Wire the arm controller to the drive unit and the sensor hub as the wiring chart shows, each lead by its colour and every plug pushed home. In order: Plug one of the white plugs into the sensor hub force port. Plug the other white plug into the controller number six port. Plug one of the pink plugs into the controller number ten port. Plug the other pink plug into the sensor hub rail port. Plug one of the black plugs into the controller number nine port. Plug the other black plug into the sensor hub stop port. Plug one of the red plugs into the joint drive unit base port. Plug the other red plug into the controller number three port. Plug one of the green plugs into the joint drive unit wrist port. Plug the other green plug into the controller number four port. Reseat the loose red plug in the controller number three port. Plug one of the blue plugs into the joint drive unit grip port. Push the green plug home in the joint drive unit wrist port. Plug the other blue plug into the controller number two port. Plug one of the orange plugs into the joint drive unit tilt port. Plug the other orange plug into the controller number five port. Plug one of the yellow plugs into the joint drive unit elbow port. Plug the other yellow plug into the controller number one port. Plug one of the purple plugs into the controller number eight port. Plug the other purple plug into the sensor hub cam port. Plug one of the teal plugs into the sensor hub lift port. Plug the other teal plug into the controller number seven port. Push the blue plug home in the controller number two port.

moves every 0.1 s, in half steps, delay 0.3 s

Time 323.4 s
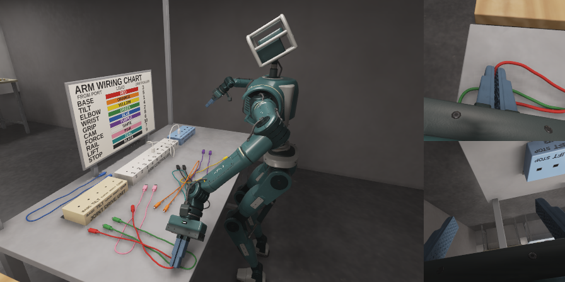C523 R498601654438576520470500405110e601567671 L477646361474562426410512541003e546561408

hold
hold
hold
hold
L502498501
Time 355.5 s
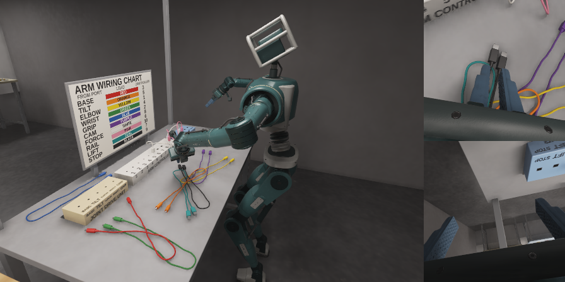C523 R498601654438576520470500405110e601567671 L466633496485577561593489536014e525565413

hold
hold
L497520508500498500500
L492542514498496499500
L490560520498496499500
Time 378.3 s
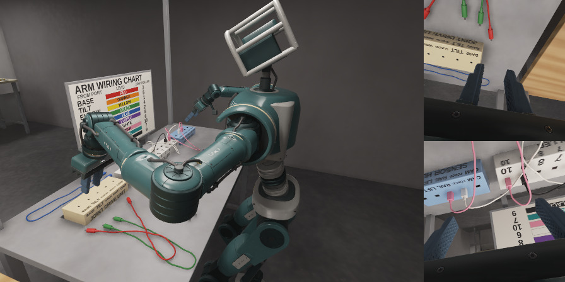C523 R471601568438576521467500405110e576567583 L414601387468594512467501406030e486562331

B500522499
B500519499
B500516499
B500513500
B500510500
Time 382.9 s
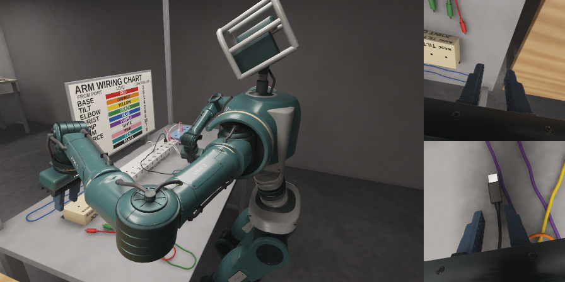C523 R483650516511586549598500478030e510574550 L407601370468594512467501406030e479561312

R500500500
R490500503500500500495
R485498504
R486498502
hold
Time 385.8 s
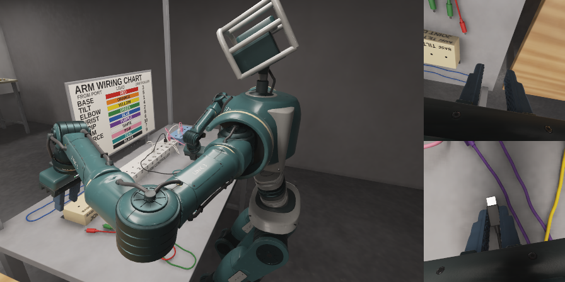C523 R487649523515585550595501470015e516573554 L407601370468594512467501406030e479561312

R511424553498516523500
R514420572497520530500
R517420585497524535500
R519422591497526538500
R518424593494526538500
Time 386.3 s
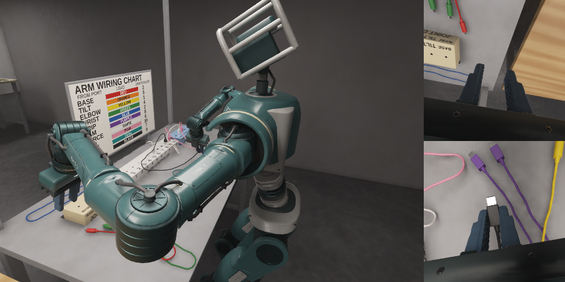C523 R488633529508587548592512462015e527564560 L407601370468594512467501406030e479561312

R517422595493526537500
R516420596493526537500
R517424598491526536500
R519432601490526537500
R517442608487526538500
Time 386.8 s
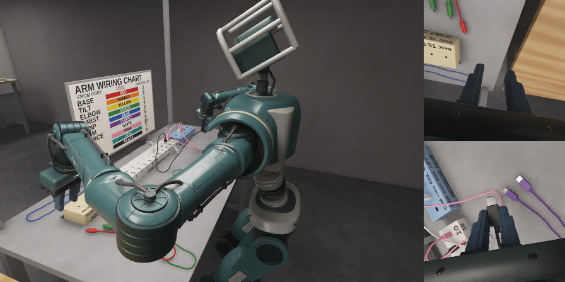C523 R492614550491589544575535444015e565560565 L407601370468594512467501406030e479561312

R514454612485526536500e558522476
R507466618485524536500e539524481
R505476621485524536500
R504484625484526535500
R503490624481526536500
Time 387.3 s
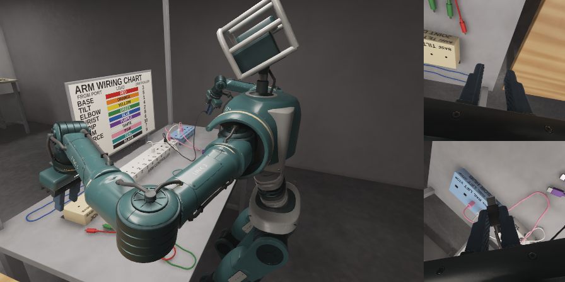C523 R497595580469587539542549423015e587564558 L407601370468594512467501406030e479561312

R497498615479524535500
R488510600478522533500
R470534577478522533500
R454558555478522533500
R436576532475522534500
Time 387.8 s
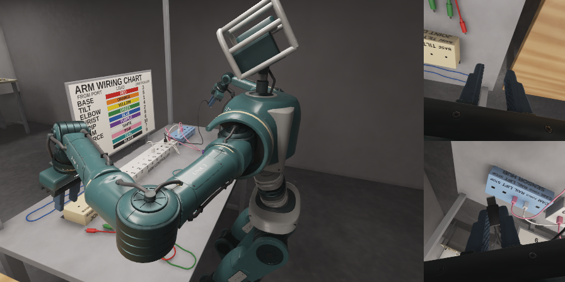C523 R499590612450580534507543410015e589566557 L407601370468594512467501406030e479561312

R425586517473520533500
R421590509474518528500
R421588509477514525500
R424578511481512519500
R430566513488508513500
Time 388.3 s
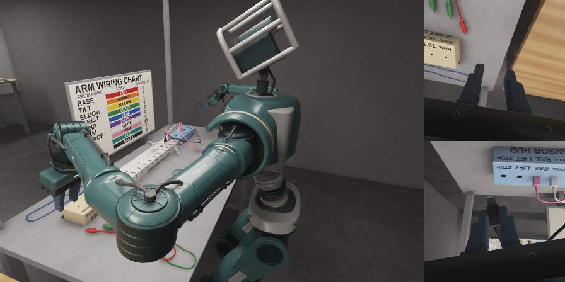C523 R486605626433569529479520404015e579563561 L407601370468594512467501406030e479561312

R444552508491504508500
R459540505494502505500
R477522501
hold
hold
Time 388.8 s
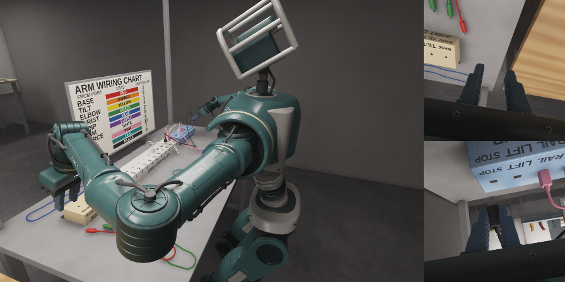C523 R469623631425561526468502405015e559565565 L407601370468594512467501406030e479561312

R498502496
hold
hold
hold
R498500499
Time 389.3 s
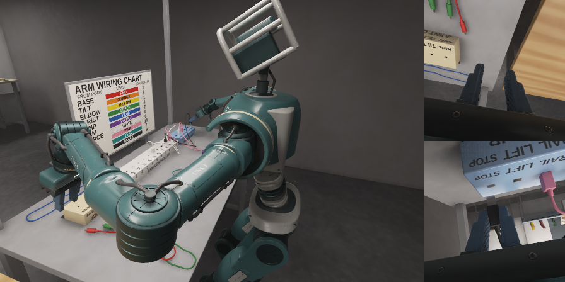C523 R466625631425561526468501405015e556566565 L407601370468594512467501406030e479561312

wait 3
R494508501501500506500
R488516503502500511500
R484524505505502514500
R484524508505502514500e492544494
R485518506503500510500
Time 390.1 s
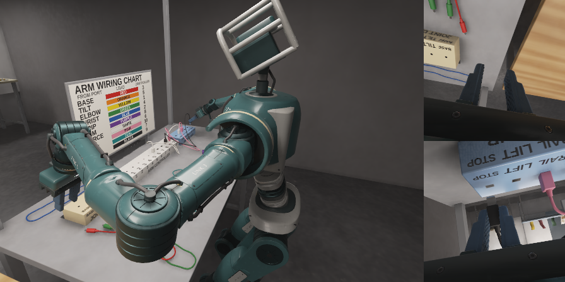C523 R466626631424560526468500405015e555567565 L407601370468594512467501406030e479561312

R487514508
R486506505
R492506501502502501500
R500506500
R503508500500500500500
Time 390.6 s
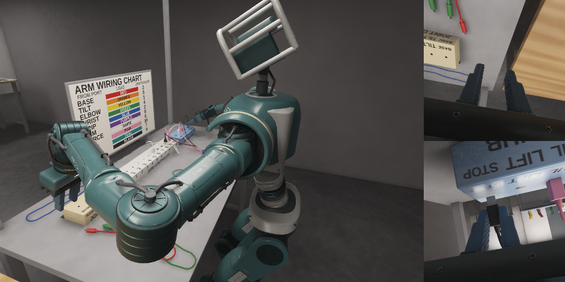C523 R462631632419552528468500405015e551576564 L407601370468594512467501406030e479562312

R499510502e492516497
R496510502e491516496
R497512500e496514495
R500514500
R500520500
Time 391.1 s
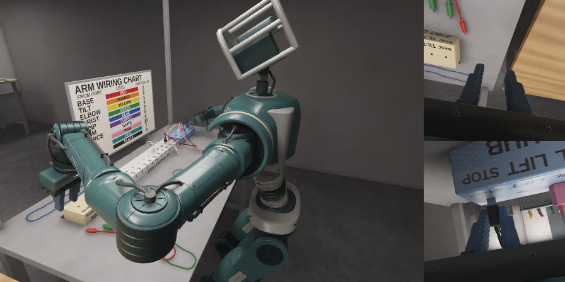C523 R461633633419552528467500406015e550578563 L407601370468594512467501406030e479562312

R498522499
R498526499
R498528499
hold
hold
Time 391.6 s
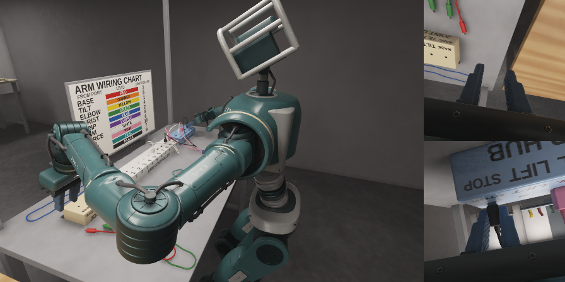C523 R461634633418550528467500406015e549581563 L408601370468594512467501406030e479561312

hold
R499504502500500500500
hold
hold
hold
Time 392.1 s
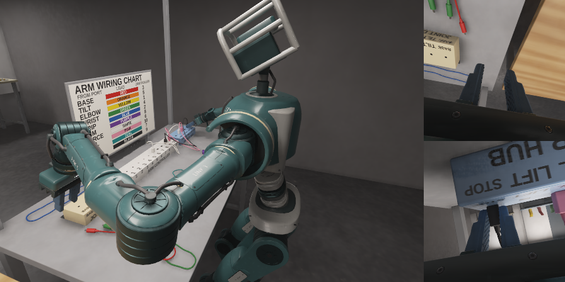C523 R461635633418550529467500406015e549581562 L408601369468594512467501406030e479561312

R500500500500500500500
hold
hold
hold
R500500500500500500515
hold
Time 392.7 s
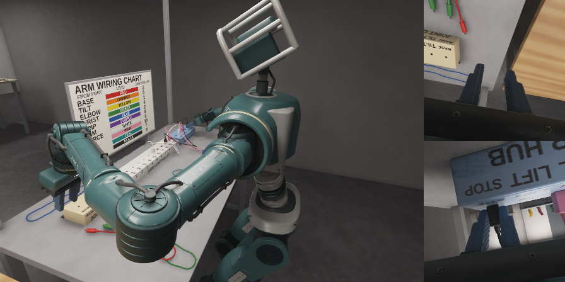C523 R461635633418550528467500406015e550581563 L407601370468594512467501406030e479562312

hold
hold
R503500500 L500502500499502502503
R511500496500500497500 L501506506495514504500
R522496491498500496500 L503510510490528507495
R537478487500500497500e559480504 L502516517483540510500
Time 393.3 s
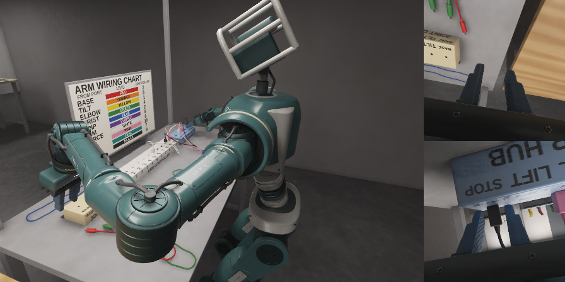C523 R461635633418550528467500406030e550581563 L407601370468594512467501406030e479561312

R549462477500500497500e578468506 L503520520478550513500
R559450467499498492500e589444501 L504524525474560515500
R560448452495498486500 L505526526471564516500
R550458443491500478500 L505526524472560514500
R536464435489500474500 L503520520475552514500
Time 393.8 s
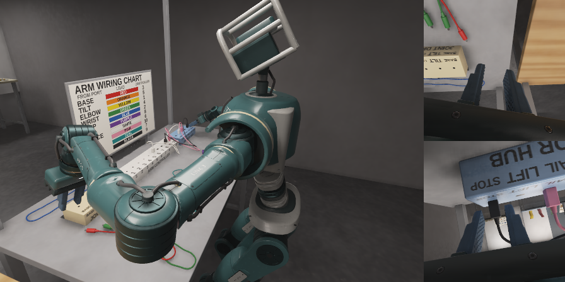C523 R468631630420552528467500406030e561576564 L408604373464593510443487419028e478562312

R527468423488500469500 L502520521475552514500
R523466402486500462500 L502524524470558513500
R515464389485500456500 L503526527465562514500
R506460388487500458500 L504526528464564515500
R496456388487500463500 L503524527462564514500
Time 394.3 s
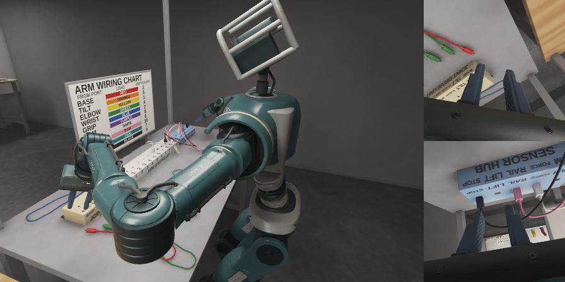C523 R480620614431568524467500406030e578562562 L409610379457590509414462465028e476564313

R487454383489500472500 L504524525462564514500
R482454387491500478500 L503526527459562515500e479504515
R480458396494500485500 L503526527459562515500e479500515
R481464411496500489500 L503524527458562513500
R484474431496500492500 L502526524458560513500
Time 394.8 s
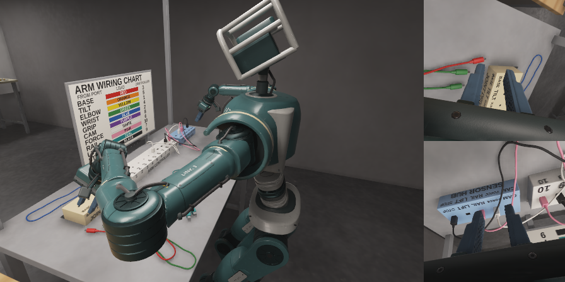C523 R480609585457589515467500406030e577562562 L410617386450586507419450530028e472566316

R488480456498498493500 L501528526455560514500
R494492481498498496500 L499532524453560513500
L497538520454556511500
L493542512460550510500
L491542508466542509500
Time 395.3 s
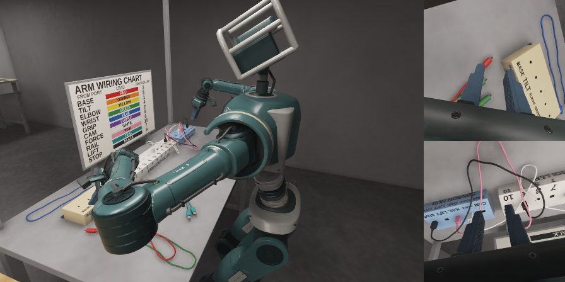C523 R476601564466593512467500406030e568565564 L410624393441581504458465584028e467567320

L490538503472532507500
L493526502482522504500
L497512500490510503500
hold
hold
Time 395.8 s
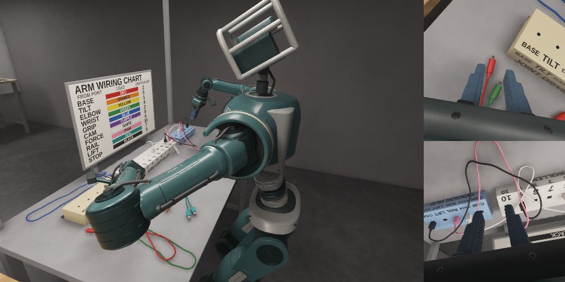C523 R476600564466593512467500406030e567565564 L409633396436577503497494600028e462571325

hold
hold
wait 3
L493520500
L484542501
R500500500 L478556503501500498500
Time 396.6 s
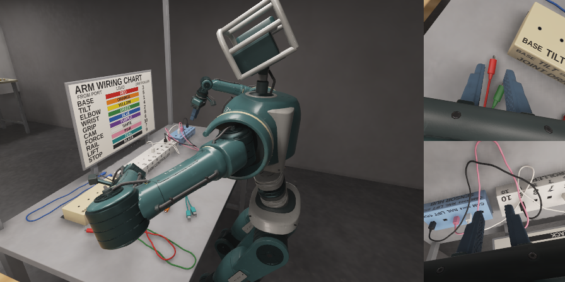C523 R476601564466593512467500406030e567565564 L408636397435576503504500600028e462571326

L473554503
L480542500
L488528499
L496514499502500501500
hold
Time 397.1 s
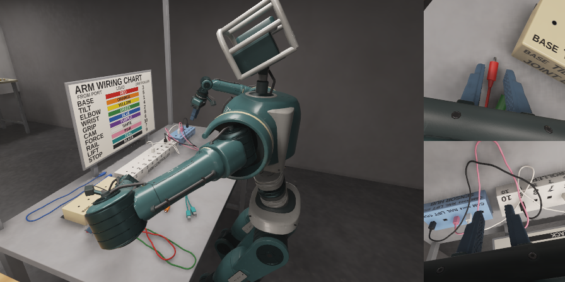C523 R476601564466593512467500406030e567565564 L403647397436576503504500600028e460575329

hold
L500500500500500500472
hold
hold
hold
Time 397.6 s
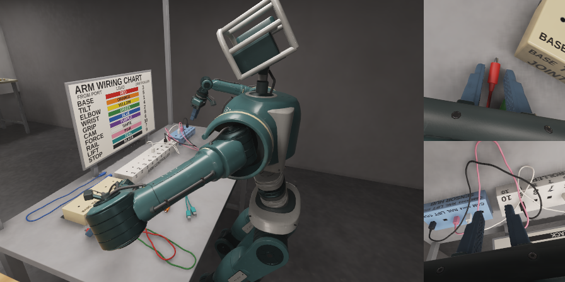C523 R476600564466593512467500406030e567565564 L402650397435576503504499600028e459577330

hold
hold
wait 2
L503486500503496500500
L506470499508490499500
L508456499514484501500
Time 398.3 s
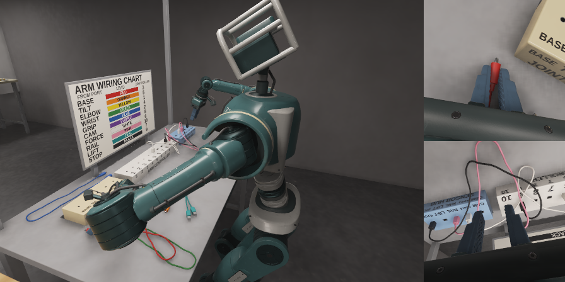C523 R476600564466593512467500406030e567565564 L402650397435576503504499600012e459577330

L509450502522480501500e511482486
L506450502530470500500e510482487
L504454505540460500500
R500500500 L502464507547454500500
L501472506551450498500
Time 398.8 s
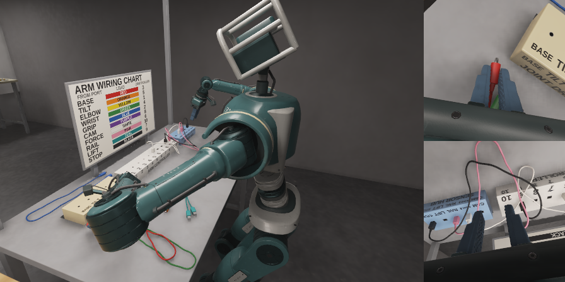C523 R476600564466593512467500406030e567565564 L404642397435576504494489599013e461574327

L498474506552448497500
L497474508555448496500
L497474508555448496500
L497474508555448496500
L498476509556448494500
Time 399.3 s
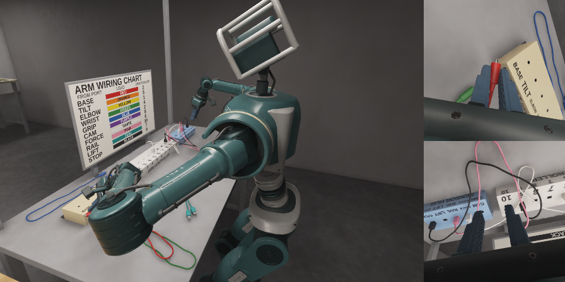C523 R476600564466593512467500406030e567565564 L404633398434574508459455580013e464573324

L498478509556450494500
L497480510558450493500
L496480515558450493500
L497482518556450492500e495504506
L496484519557450490500e495502504
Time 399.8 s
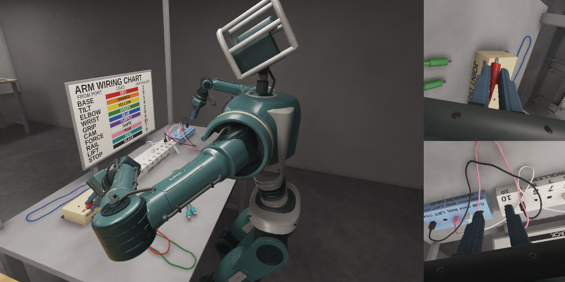C523 R476600564466593512467500406030e567565564 L404626400432572514430430516013e466574323

L495486521557452490500
L492490521557452490500
L482498521558452488500
L472510521558452488500
L463520520554456488500
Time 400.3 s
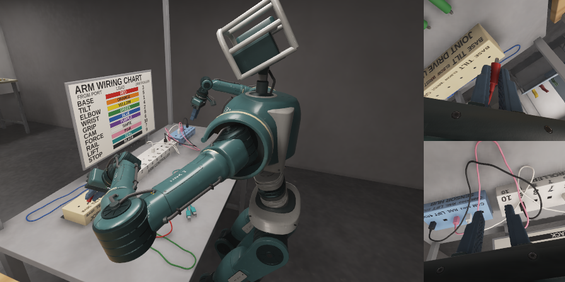C523 R476601564466593512467500406030e567565564 L403621405430569519433446450013e465576323

L459526519548462489500
L464524515539470491500
L474520511528478496500
L486510505514488498500
hold
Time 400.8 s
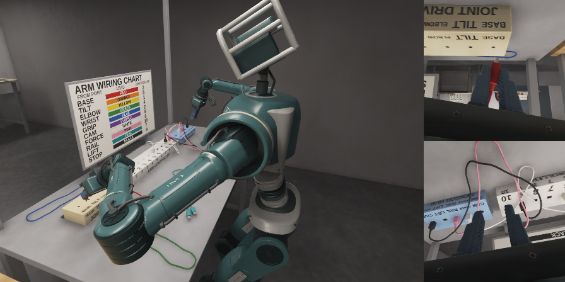C523 R476600564466593512467500406030e567565564 L395624410429566524458488410013e463582328

hold
hold
hold
L500500500
hold
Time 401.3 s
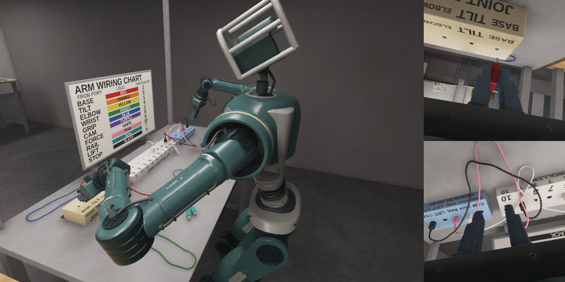C523 R476600564466593512467500406030e567565564 L392627412428565525468501405013e462585330

hold
hold
hold
hold
hold
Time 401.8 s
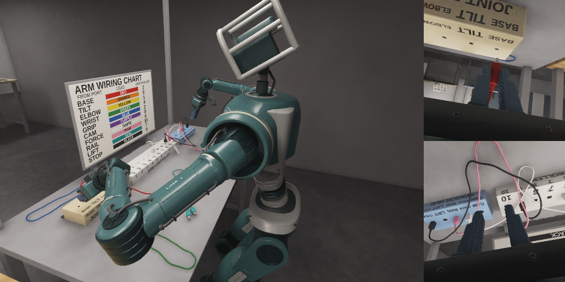C523 R476600564466593512467500406030e567565564 L392627412428565525468500405013e462585330

hold
L493508502
L486516505
L481522506
L478520506
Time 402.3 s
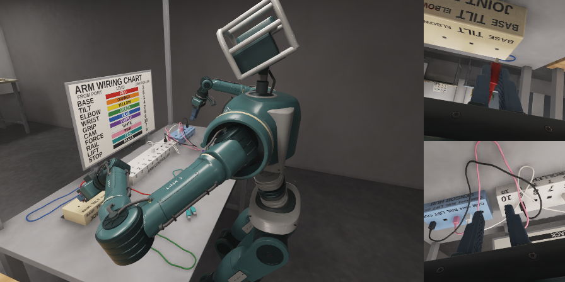C523 R476600564466593512467500406030e567565564 L392627412428565525468500405013e462585330

L480516507
L481510506
L486508505
L492506501
L498508499
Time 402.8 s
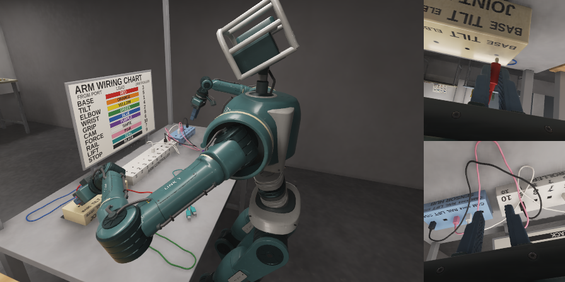C523 R476600564466593512467500406030e567565564 L386632413428565525468500405013e460588333

L503510500
L499510502
L496510502
L496512499
L498516499
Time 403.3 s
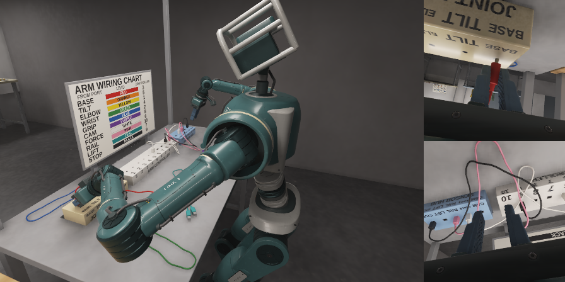C523 R476600564466593512467500406030e567565564 L385634414428565525468500405013e460589334

L498518499e500500500
L498522499e499500502
L498524499500500497500
L498526499
L498520499
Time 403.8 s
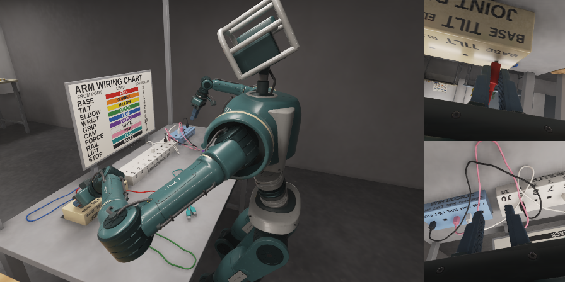C523 R476600564466593512467500406030e567565564 L385635414427564525468500405013e460590335

L498520499
hold
hold
hold
hold
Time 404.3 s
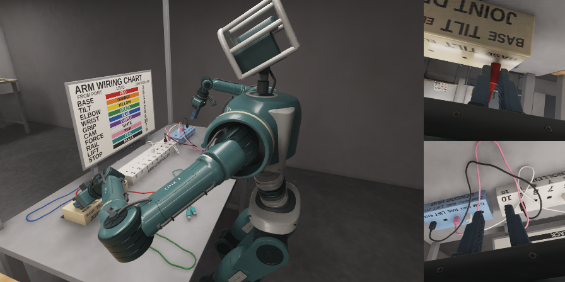C523 R476600564466593512467500406030e567565564 L385636414427564525468501405013e460590335

hold
hold
L497502500500500500500
hold
hold
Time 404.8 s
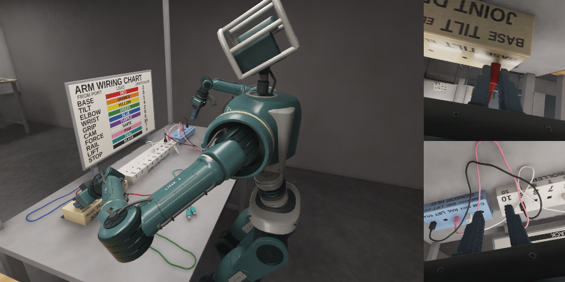C523 R476600564466593512467500406030e567565564 L385636414427564525468501405013e460590335

hold
L500500500
hold
hold
hold
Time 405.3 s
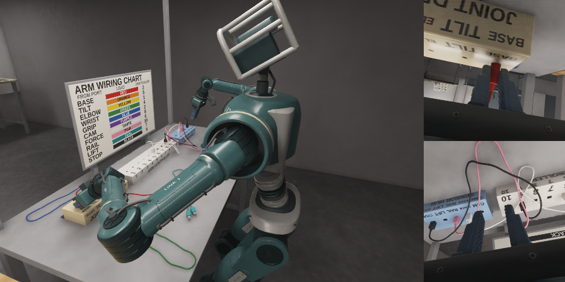C523 R476600564466593512467500406030e567565564 L385636414427564526467501405013e460590335

hold
L500500500500500500517
hold
hold
hold
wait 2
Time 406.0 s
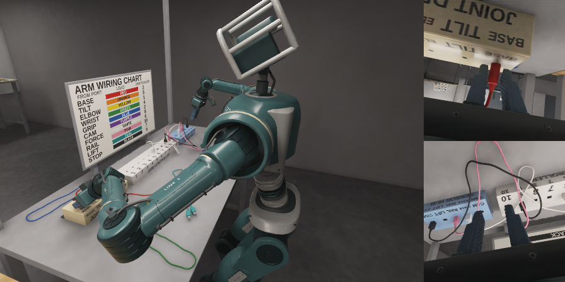C523 R476600564466593512467500406030e567565564 L385636414427564526467501405024e460590334

L504500498500500497500
L514500495
L524492491502498497500
L534476488506496495500
L540462487512492491500
L547456487520488483500
